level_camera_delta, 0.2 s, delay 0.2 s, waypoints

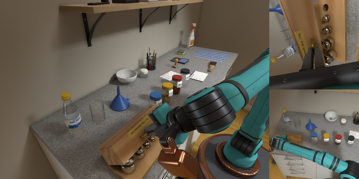R 44 383 345, -51 75 41, 58 66 -47, 6. Camera 530, -1 53 85, 100 1 0

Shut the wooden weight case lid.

R546586462520500525494
